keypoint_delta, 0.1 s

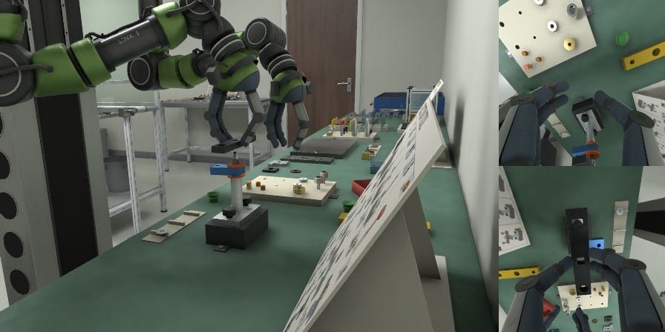R -31 120 750, -5 100 1, -92 -5 39, 21, tips 0 -21 145, 12 18 146, -12 17 147. L 81 152 882, 0 100 0, 60 0 -80, 37, tips 0 27 145, 12 -26 146, -12 -27 147. Base. Camera 313, -1 23 97, 100 3 0

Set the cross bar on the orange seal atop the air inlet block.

R500501500487500505514502493t500514495i500490496m500488496 L500500500503500497498500504t500501500i500500500m500500500 B500500500
